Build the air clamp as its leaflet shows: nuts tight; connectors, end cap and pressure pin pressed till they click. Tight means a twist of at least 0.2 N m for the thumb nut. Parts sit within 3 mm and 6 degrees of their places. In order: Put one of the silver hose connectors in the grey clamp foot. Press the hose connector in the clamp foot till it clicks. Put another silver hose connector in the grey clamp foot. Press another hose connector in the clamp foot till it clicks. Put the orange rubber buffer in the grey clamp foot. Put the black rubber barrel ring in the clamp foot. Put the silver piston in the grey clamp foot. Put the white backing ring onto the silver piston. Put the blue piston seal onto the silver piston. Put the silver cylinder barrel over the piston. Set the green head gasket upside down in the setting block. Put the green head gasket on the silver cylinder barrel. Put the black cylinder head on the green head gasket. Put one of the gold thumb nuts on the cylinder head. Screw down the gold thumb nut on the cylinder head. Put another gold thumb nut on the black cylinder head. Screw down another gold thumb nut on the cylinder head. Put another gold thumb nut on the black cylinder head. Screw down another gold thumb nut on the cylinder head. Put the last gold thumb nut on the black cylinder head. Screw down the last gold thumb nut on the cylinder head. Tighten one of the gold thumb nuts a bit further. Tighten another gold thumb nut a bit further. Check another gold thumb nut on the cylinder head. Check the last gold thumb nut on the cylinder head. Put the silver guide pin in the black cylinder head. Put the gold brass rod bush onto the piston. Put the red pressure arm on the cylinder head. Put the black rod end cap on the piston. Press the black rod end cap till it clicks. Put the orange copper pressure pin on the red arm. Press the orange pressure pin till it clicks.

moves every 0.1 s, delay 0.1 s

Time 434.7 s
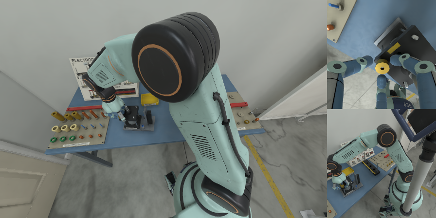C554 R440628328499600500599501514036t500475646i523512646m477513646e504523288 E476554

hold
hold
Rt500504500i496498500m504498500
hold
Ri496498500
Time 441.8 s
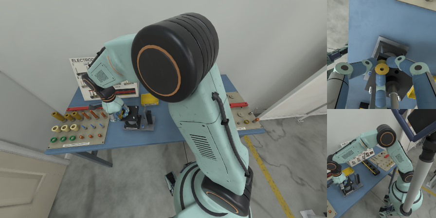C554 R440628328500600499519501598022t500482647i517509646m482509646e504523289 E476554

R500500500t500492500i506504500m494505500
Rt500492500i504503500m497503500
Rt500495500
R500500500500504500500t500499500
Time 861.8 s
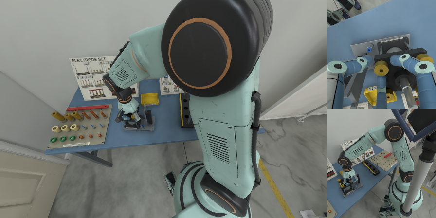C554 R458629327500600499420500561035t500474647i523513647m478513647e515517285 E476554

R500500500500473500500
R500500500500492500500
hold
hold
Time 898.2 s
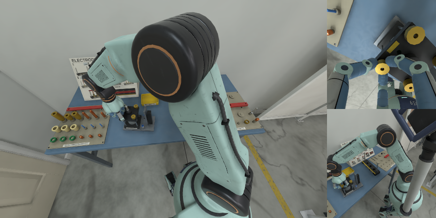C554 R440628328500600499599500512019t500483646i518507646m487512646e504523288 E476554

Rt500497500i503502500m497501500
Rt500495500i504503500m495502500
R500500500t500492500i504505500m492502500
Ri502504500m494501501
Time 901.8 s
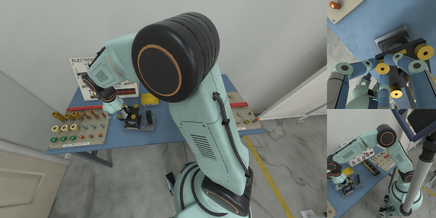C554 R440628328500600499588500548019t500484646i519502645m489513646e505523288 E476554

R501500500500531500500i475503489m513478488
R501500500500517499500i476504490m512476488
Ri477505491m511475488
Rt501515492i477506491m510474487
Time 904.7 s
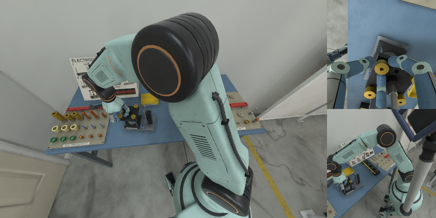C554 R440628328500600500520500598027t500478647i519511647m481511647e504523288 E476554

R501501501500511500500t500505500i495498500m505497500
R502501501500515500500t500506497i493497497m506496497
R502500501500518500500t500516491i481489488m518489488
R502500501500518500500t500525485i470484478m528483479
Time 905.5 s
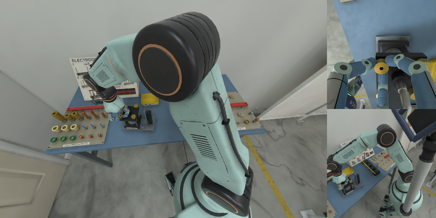C554 R441629328500600499555501584017t500482646i518505646m489510645e505523289 E476554

hold
R501499501500501500500
R501499501500508500500i464488475m523479480
R501499500500515500500
R502499500501518500500
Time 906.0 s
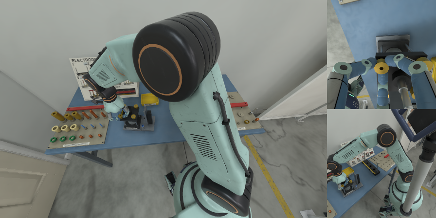C554 R441629328500600499559501581017t500482646i518505646m489510645e505523289 E476554

R502499499501519499500t501527484i463489475m522477480
R501499499500519499500
R501499500500518500500t501527484i461492474m519475480
R501499500500512500500
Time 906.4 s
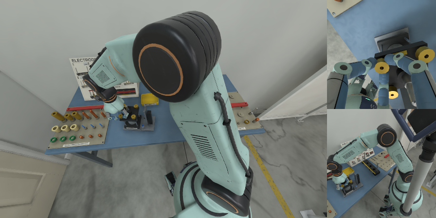C554 R441629328500600500579500562018t500482646i519503646m491511645e505523288 E476554

hold
Rt501527484i460493474m518474481
Rt501527484m517473481
R502499500500502500500t501527484i460494474
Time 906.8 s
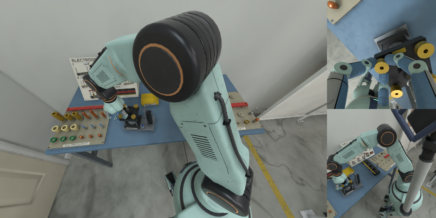C554 R441629328500600500584500554018t500482646i519504646m491510645e505523288 E476554

R502499500500508500500t502527483m517473480
R501499499500515499500t502527483i460494473m517473480
R501499499500519499500t502527483m517473480
R501499499500520500500t502527484m517472480
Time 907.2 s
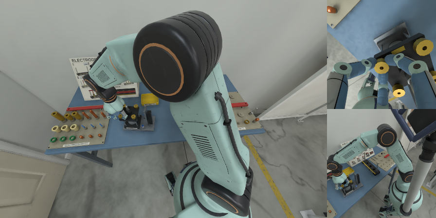C554 R441629328500600500589500545018t500482646i519504646m490510645e505523288 E476554

R501499499500520500500t502527484i459495473
R501499498500518500500t502527484m517471480
R501499498500512499500t502527484
Rt502527484m516471480
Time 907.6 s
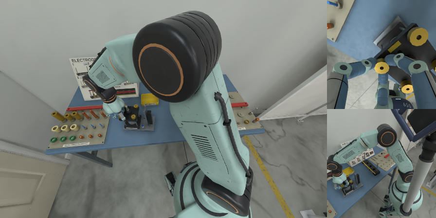C554 R440629328500600500598500519018t500483646i519504646m490509645e505523288 E476554

Rt502527484i458496472
Rt502527484m516470480
R501499499t502521489i465495479m515477485
R500499500t501507497i488497496m506493497
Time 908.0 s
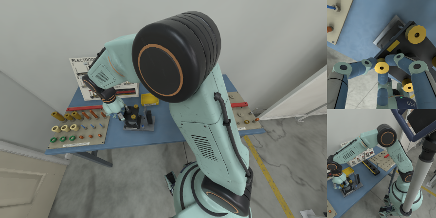C554 R440629327500600500599500516018t500482646i519505646m490509645e505523288 E476554

R498499502t500499500i501500500m500501500
Rt500497500i503502500m498501500
Rt500495500i504503500m496501499
R499495501500499501500t500491500i505507500m489502500
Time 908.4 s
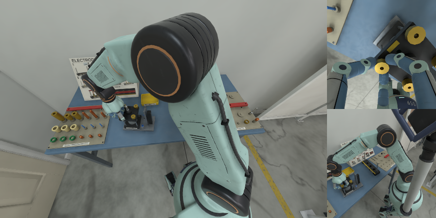C554 R440628328501600500599500515023t500480647i520505647m488512646e504523289 E476554

R499489500500497501500t500494500i503506500m488502500
R499482500500495500500i501505500m490502500
R499476500500494500500m497500501
R500473500500493500500
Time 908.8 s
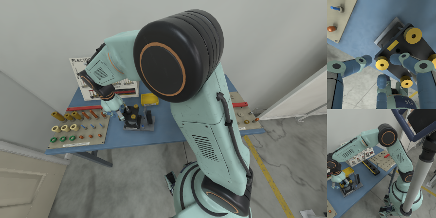C554 R439624328500600500598500519038t500473646i524512647m476514646e506522287 E476554

R500473500500491500500i500501500
R501478502500488499500
R501485504500486499500
R501492506499484500500
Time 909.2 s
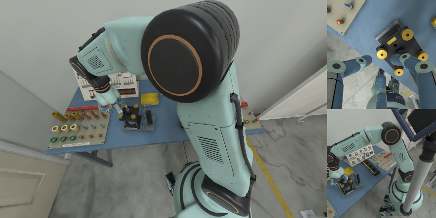C554 R440613329500600500595500533038t500473646i524513647m476514647e509520285 E476554

R501497507499483500500
R501500507500483500500
R501500507500483500500
R500500507500482500500
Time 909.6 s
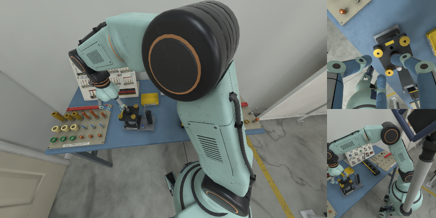C554 R440611331500600499583500555038t500473646i524513647m476514647e509520286 E476554

R500500507500482500500
R501500507500483500500
R501500508500483500500
R501500508500482500500
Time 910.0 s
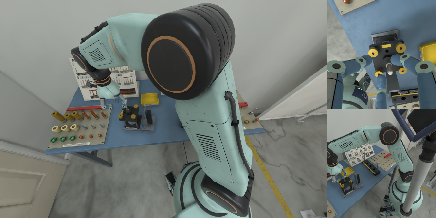C554 R440610334500600499566500575038t500473646i524513647m476514647e508521288 E476554

R501500507500483500500
R500500507500483500500
R500500508500483501500
R500500508500483501500
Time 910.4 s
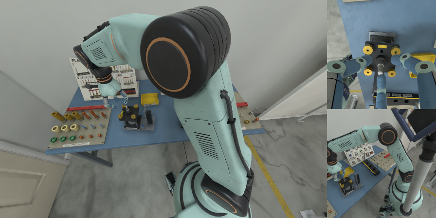C554 R441610338500600499543500590038t500473646i524513647m476514647e507522289 E476554

R499499507500482500500
R499500507500482500500
R500500508500483500500
R500500508500483500500
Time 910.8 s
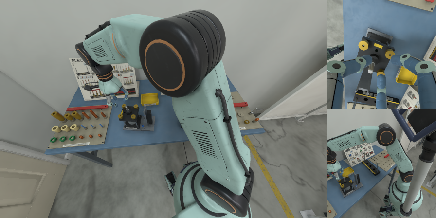C554 R440610341500600499517501598038t500473646i524513647m476514647e507523291 E476554

R501500507500483500500
R501500506500483500500
R501501506501483500500
R500507506501486500500
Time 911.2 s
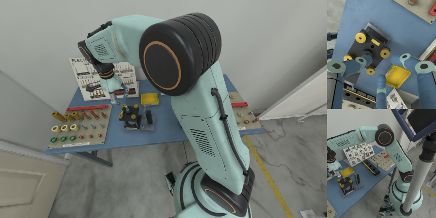C554 R441610344500600499491501600038t500473646i524513647m476514647e506524293 E476554

R499514505500490500500
R499520503500494500500
R499523501
R500522500
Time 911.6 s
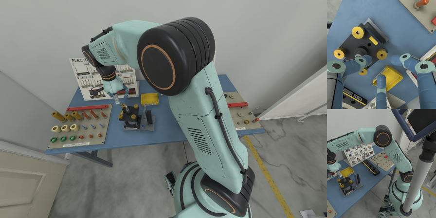C554 R440617346500600500475500597038t500473646i524513647m476514647e504527295 E476554

R501521500
R501517500
R501513499
R501510499
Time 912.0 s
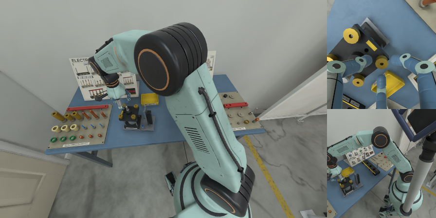C554 R440625346500600500475500597038t500473646i524513647m476514647e503528296 E476554

R501507500
hold
R500501500
hold
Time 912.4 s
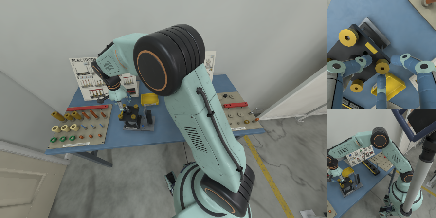C554 R441628346500600500475500597038t500473646i524513647m476514647e502529297 E476554

hold
R500501500t500505500i495498500m505497500
R500502500
Rt500505500i495497500m505497500
R500500500500501500500t500505500i495497500m505497500
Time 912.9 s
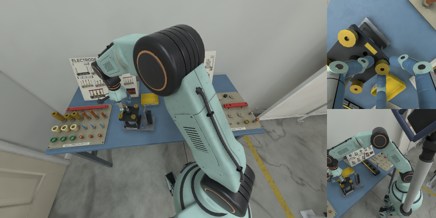C554 R441629346500600500475500597030t500477646i520512647m480511647e502529297 E476554

R500500500500506500500t500505500i495497500m505497500
R500499501500512500500t500505500i495497499m505497499
R500500502500515500500t500505500i499500499m501499499
R501500502500517500500t500505498i491496496m508495496
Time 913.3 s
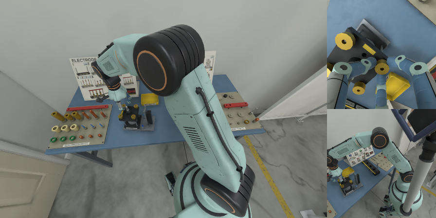C554 R441628346500600500490500599022t500481647i518509647m484509647e502529297 E476554

R501500501500518500500t500516491i478489487m521488487
R501500501500517500500t500525484i467483477m530483478
R500500501500511500500t500527483i465482474m530482476
Rm528482478
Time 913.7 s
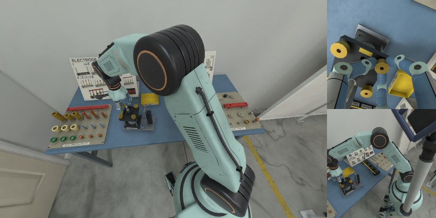C554 R441629346500600499513501599017t500483646i517507646m488509645e502529297 E476554

Ri465484475m527481478
hold
R500499501500501500500i465485475
R501499501500508500500
R501499501500515500500
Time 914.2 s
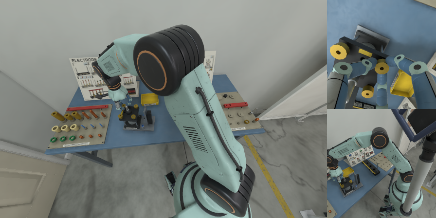C554 R441629347500600499514501599017t500483646i517507646m488509645e502529297 E476554

R501499501500518500500
R501499500500517500500i463487475m525479479
R501499500500511500500i462489475m523478479
Rt501526484i461491474m521476479
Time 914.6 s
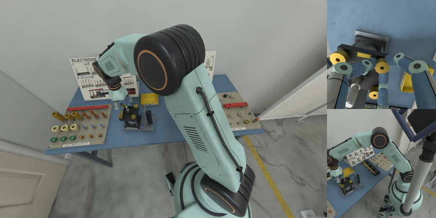C554 R441629346500600499537501593018t500483646i520504646m491510645e502529297 E476554

hold
hold
R501499501500508500500t501526484i460492474m521475480
R501499501500516500500
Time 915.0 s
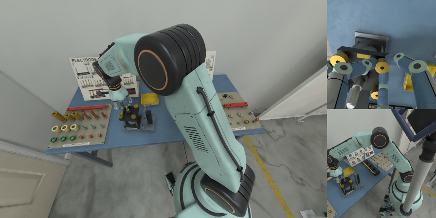C554 R442629346500600499540501592018t500483646i520504646m491510645e503529297 E476554

R502499501500519500500t501526484m520475480
R502499500500518499500t501526484i459492474m520474480
R502499500500512499500t501526484i459493474
R502499501t502526484m519473480
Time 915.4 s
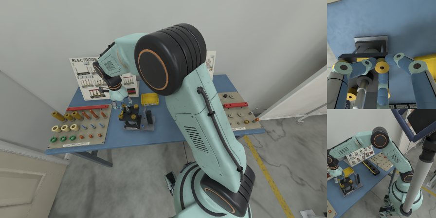C554 R442629346500600499561501580017t500483646i520504646m491510645e503529297 E476554

Rt502526483i458494473
Rt502526483
R502499501500502500500t502527484m519473480
R502499500500507500500t502527484i458494473
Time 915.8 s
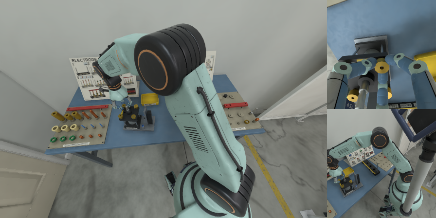C554 R442629346500600499563501577017t500483646i519505646m490509645e503529297 E476554

R502499500500512500500t502527484i458494473
R502499500500514500500t502527484i458495473m519473480
R502499500500514499500t502527484m518472480
R502499500500509499500t502527483
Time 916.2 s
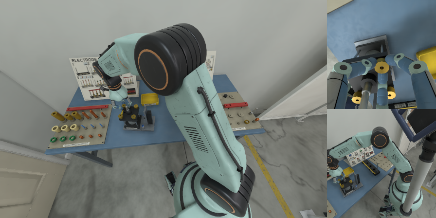C554 R442629346500600499573501568017t500483646i519505646m490509645e503529297 E476554

Rt502527483
Rt502527483i457496472m518471479
Rt502527483
Rt502521488i464494479m517478484
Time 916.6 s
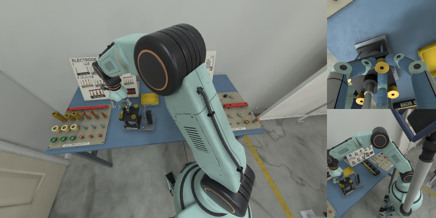C554 R442629346500600499577500563017t500483646i519505646m489508645e503529297 E476554

R501499501t501507497i488497496m506493497
R499500502t500499500i501500500m499501500
Rt500497500i503502500m498501500
R499499501t500496500i504504500m496502500
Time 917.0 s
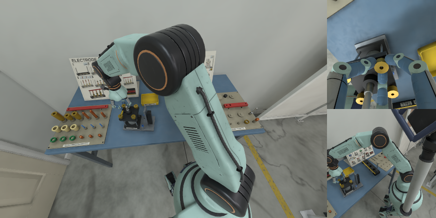C554 R441628346500600499578500563021t500480646i520504647m488510646e502529297 E476554

R499495501500499500500t500492500i506508500m489504500
R499490501500497500500t500492500i503507500m488504500
R500484500500495500500t500497500m492503500
R500478500500494500500i499502500m497501500
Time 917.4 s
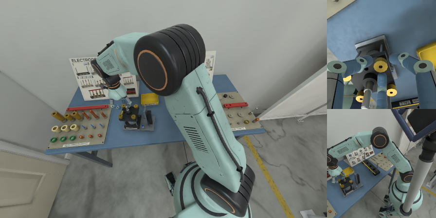C554 R441626347500600499577500564036t500473646i525511647m479513646e503529297 E476554

R500474500500492501500
R500473499500491500500
R501476499500489500500
R503483499500486500500
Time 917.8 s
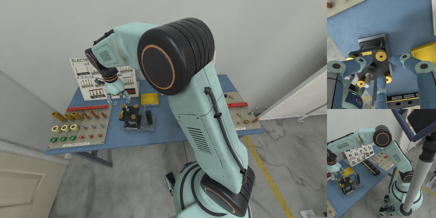C554 R441615346500600500569500573038t500473646i524513647m476514646e505526294 E476554

R505491500500484500500
R506497501500483500500
R507500500500483500500
R507501499500483500500
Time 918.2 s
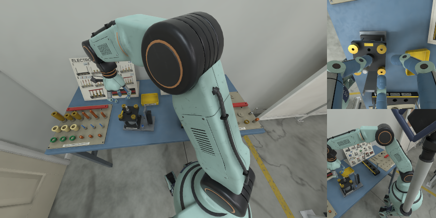C554 R443611346500600500547500588038t500473646i524513647m476514646e508524293 E476554

R507500499500482500500
R507499500500482500500
R507499500500483500500
R507500499500483500500
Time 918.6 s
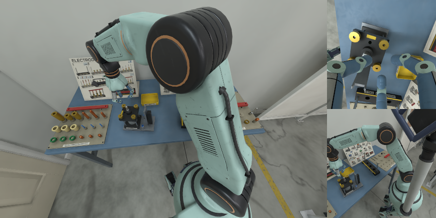C554 R446611346500600500525500597038t500473646i524513647m476514646e509522292 E476554

R507499499500483500500
R507499500500483499500
R507499501500482500500
R507499500500482500500
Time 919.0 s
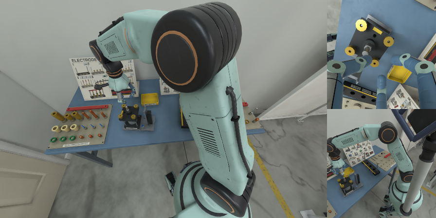C554 R449610346500600500495500600038t500473646i524513647m476514646e512521291 E476554

R507500499500483500500
R507501499500483500500
R507500500500483500500
R507499500500483500500
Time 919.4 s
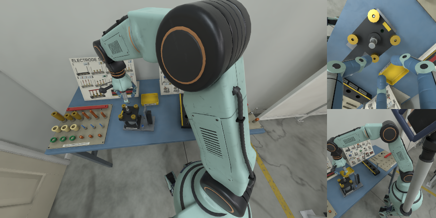C554 R452610346500600500472500596038t500473646i524513647m476514646e513520291 E476554

R507500500500483500500
R507500500500483500500
R507500500500482499500
R507501499500483499500
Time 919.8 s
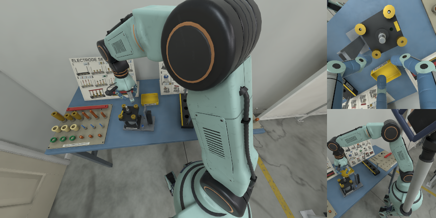C554 R455610346499600500448500585038t500473646i524513647m476514646e515519290 E476554

R506507499500486500500
R505513500500489500500
R503518500
R501521499500499500500
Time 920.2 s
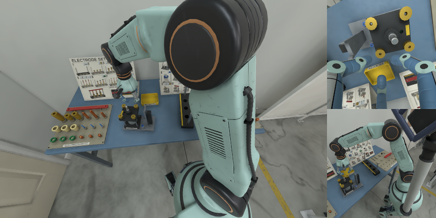C554 R458613346500600500430500572038t500473646i524513647m476514646e516518290 E476554

R500522499
R499521500
R499517501
R500513501
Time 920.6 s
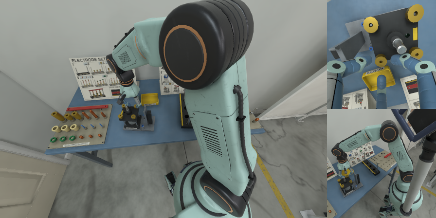C554 R458623345500600500430500571038t500473646i524513647m476514646e514520292 E476554

R501510500
R501508499
hold
R500501500
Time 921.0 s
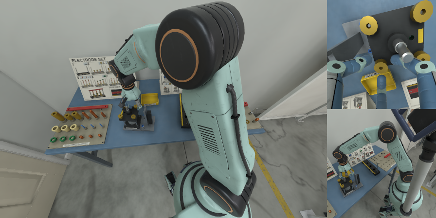C554 R458628345500600500430500571038t500473646i524513647m476514646e512522293 E476554

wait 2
R501501501t500505500i495498500m503498500
R502502501
R502502501t500505500i495498500m503498500
R501501500500501500500t500505500i495497500m503498500
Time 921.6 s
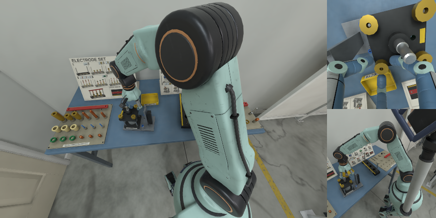C554 R458628346500600500430500571032t500477646i521512647m478513646e513522294 E476554

R500500500500506500500t500504500i495497500m503498500
R499500501500511500500t500505500i495497499m503498500
R499500502500515500500t500505500i500500499m503498500
R500500502500517500500t500499500m504498500
